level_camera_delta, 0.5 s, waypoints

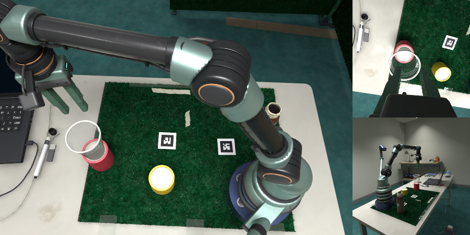R -216 488 268, 8 100 -2, 99 -8 12, 30. Camera 770, 0 89 45, 100 -1 0

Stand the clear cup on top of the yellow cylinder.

R454563481503539494500
